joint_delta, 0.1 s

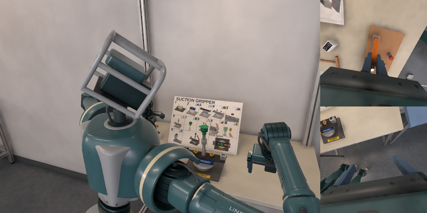R joints 79 81 -60 127 -87 84 18, 399 -300 1104, 34 18 -92, 47 -88 1, 110. L joints 82 81 -95 105 -94 78 -37, 393 429 932, 0 0 -100, -88 -47 0, 13. Torso joints 438. Base. Camera -257 -634 1644, 52 76 -39, 81 -59 -6

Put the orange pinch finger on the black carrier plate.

R500501500500500499500500 L512505512506508522499487
